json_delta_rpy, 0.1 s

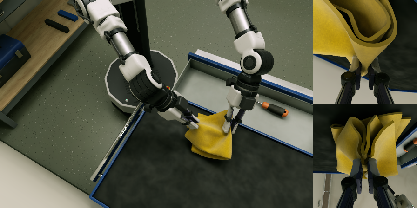R 808 49 1062, 34 55 -76, -85 52 0, 7. L 853 154 1047, 46 -40 -79, 30 91 -29, 9. Camera 1087 -117 1766, -47 9 -88, 28 96 -5

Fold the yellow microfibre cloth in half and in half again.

{"right": {"position": {"x": 3.1, "y": 0.1, "z": 7.1}, "rotation": {"roll": 0.9, "pitch": -0.3, "yaw": -0.8}, "grip": 0.04}, "left": {"position": {"x": 3.4, "y": 0.2, "z": 10.0}, "rotation": {"roll": 1.6, "pitch": -1.6, "yaw": -0.3}, "grip": 0.06}}
